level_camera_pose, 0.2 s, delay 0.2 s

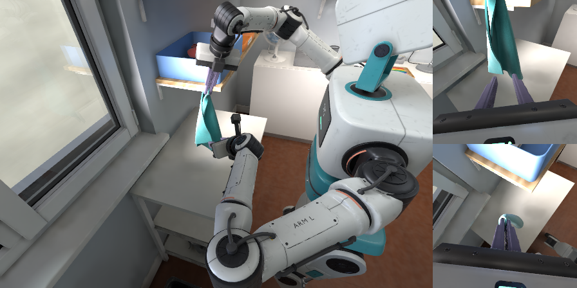R -39 359 700, -26 92 31, 96 23 14, 4. L -10 536 614, -34 57 75, 91 0 42, 41. Base. Camera 1545, -2 66 75, 100 2 0
R490590425474592531596523514004 L497634404466557575591500542041 B500500500

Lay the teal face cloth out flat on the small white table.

R490590425474592531596523514000 L496631406463559571588500547041
